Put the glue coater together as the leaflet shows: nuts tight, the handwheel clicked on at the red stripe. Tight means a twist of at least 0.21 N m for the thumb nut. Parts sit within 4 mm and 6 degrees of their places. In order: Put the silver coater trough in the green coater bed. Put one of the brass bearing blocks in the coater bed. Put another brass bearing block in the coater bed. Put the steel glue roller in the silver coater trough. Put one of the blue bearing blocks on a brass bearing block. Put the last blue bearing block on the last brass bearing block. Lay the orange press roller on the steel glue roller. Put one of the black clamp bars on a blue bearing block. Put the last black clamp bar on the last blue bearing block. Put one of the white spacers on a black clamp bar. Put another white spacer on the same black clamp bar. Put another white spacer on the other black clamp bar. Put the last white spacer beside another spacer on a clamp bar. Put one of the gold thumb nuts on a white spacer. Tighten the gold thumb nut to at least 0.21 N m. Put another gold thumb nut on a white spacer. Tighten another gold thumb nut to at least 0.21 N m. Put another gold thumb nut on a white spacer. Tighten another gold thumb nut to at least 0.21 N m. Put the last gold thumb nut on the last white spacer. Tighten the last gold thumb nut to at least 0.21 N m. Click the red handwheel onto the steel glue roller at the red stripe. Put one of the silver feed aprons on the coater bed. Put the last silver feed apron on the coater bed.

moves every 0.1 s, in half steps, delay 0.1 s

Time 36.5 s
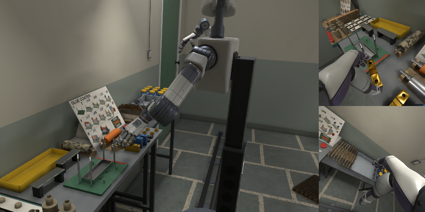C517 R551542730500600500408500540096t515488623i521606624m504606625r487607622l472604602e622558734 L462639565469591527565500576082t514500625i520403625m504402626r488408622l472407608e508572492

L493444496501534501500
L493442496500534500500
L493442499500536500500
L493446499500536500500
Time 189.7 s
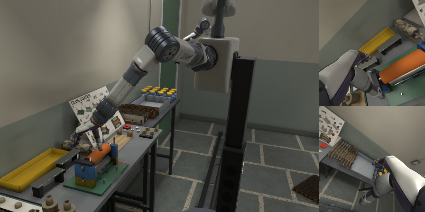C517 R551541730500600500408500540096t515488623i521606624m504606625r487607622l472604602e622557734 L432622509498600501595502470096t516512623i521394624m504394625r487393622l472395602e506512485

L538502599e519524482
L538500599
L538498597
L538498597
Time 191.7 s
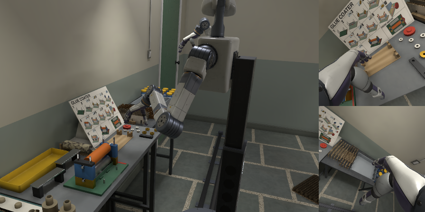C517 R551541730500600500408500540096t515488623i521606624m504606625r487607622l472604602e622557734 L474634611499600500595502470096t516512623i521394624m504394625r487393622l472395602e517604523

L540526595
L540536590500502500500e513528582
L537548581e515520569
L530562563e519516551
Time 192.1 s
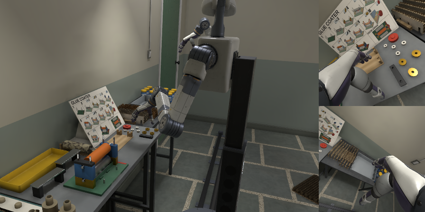C517 R551541730500600500408500540096t515488623i521606624m504606625r487607622l472604602e622557734 L483641630498600500595502469096t516512623i521394624m504394625r487393622l472395602e520610541

L521572544e522514534
L512570524e518508516
L507562510
L503548503
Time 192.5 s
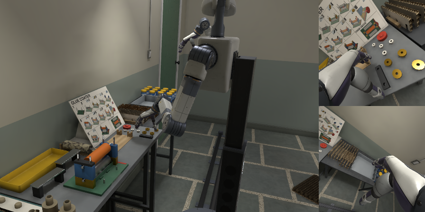C517 R551541730500600500408500540096t515488623i521606624m504606625r487607622l472604602e622557734 L486655637499600500595501469096t516512623i521394624m504394625r487393622l472395602e523612546

L497536500
L497522500
hold
hold
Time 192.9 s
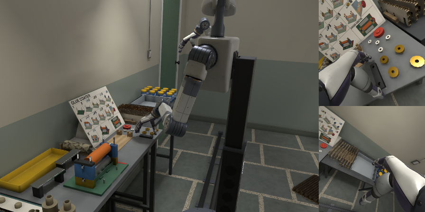C517 R551541730500600500408500540096t515488623i521606624m504606625r487607622l472604602e622557734 L486661637498600500595502469096t516512623i521394624m504394625r487393622l472395602e524612546

hold
L500504497
L500508497
L499510499
L500510500
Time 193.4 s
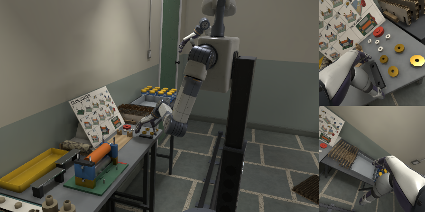C517 R551541730500600500408500540096t515488623i521606624m504606625r487607622l472604602e622557734 L486662636498600500595502469096t516512623i521394624m504394625r487393622l472395602e525612546

L500512500
L500512500
L500510500
L500508500
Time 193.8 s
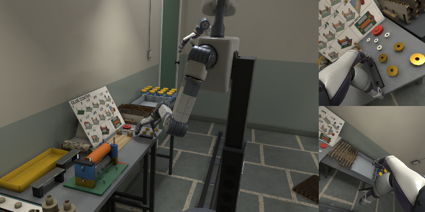C517 R551541730500600500408500540096t515488623i521606624m504606625r487607622l472604602e622557734 L486664636498600500595502469096t516512623i521394624m504394625r487393622l472395602e525613546

L500508500
L500508500
hold
L501504499
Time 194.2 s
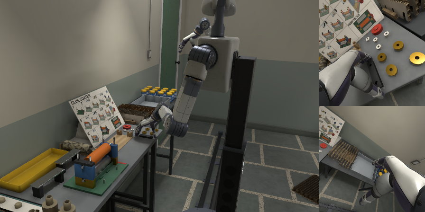C517 R551541730500600500408500540096t515488623i521606624m504606625r487607622l472604602e622557734 L486666636498600500595502469096t516512623i521394624m504394625r487393622l472395602e525613546

L500504500
L500504500
hold
hold
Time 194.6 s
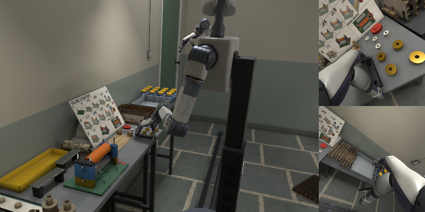C517 R551541730500600500408500540096t515488623i521606624m504606625r487607622l472604602e622557734 L486666636498600500595502469096t516512623i521394624m504394625r487393622l472395602e526613546

Lt499489501i500506501m500507500r500507500l500505503
Lt499485501i500512501m500512500r500512500l500509505
Lt500490501i500514501m500512500r500511500l500509504
Lt500498500i500503500m500505500r500504500l500504502
Lt501489501i500503501m500501500r500504500l500502501
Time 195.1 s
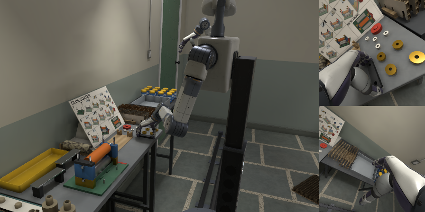C517 R551541730500600500408500540096t515488623i521606624m504606625r487607622l472604602e622557734 L486666636498600500595502469085t515504624i521404625m504404625r487405622l472405607e526613546

Lt501474501i500509502m500503500
Lt501462498i500517502m500508500
Lt501462497i499520501m500510500
Li499522501m500512500l500501500
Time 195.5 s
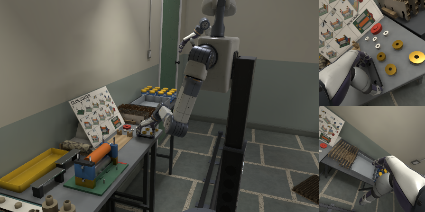C517 R551541730500600500408500540096t515488623i521606624m504606625r487607622l472604602e622557734 L486666636499600500595501469082t515499625i521402625m504402625r487408622l472406607e526613546

L499502501r500501500
hold
hold
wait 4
L499492499
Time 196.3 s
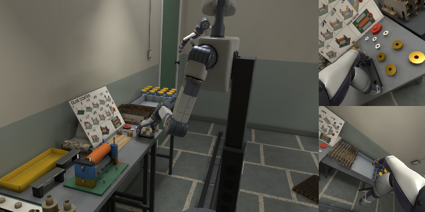C517 R551541730500600500408500540096t515488623i521606624m504606625r487607622l472604602e622557734 L486666636499600500595501469081t514499625i521403625m504402625r487408622l472407607e526613546

L499480499
L500466500
L501456499e489496497
L497446491e483494491
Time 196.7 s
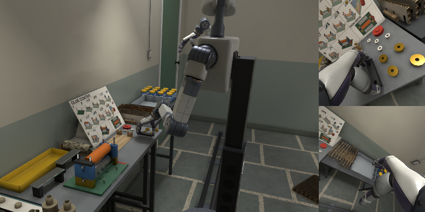C517 R551541730500600500408500540096t515488623i521606624m504606625r487607622l472604602e622557734 L486660636498600501595502469081t514498625i521403625m504402625r487408622l472407607e525612545

L492442483e485494484
L482440464e482490470
L474444447e479484453
L465446430e477478439
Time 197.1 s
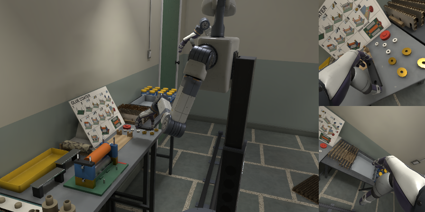C517 R551541731500600500408500540096t515488623i521606624m504606625r487607622l472604602e622557734 L482648629498600501595502469081t514498625i521403625m504402625r487408622l472407607e521610539

L460450422e477472430
L457452416e478466426
L456454415e480462425
L457454416e481456423
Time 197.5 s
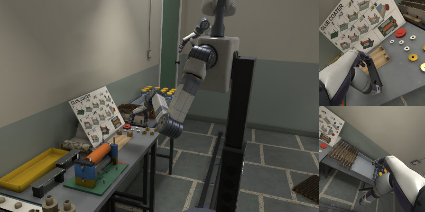C517 R551541730500600500408500540096t515488623i521606624m504606625r487607622l472604602e622557734 L473637612498600501595502469081t514498625i521403625m504402625r487408622l472407607e516603523

L460454416e482450425
L461452418e485446425
L460454419e487442426
L460460419e492434426
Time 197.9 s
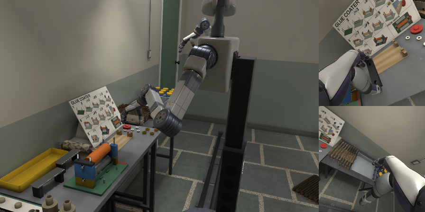C517 R551541730500600500408500540096t515488623i521606624m504606625r487607622l472604602e622557734 L465627594498600501595502469081t514498625i521403625m504402625r487408622l472407607e513592507

L463468416
L460474410
L459482409
L457488408
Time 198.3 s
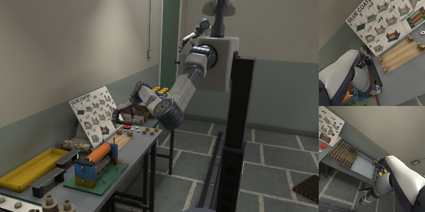C517 R551541730500600500408500540096t515488623i521606624m504606625r487607622l472604602e622557734 L456622576498600500595502469081t514498625i521403625m504402625r487408622l472407607e514575491

L463492410
L464494415t503465497m500513500
L466496422
L467498432
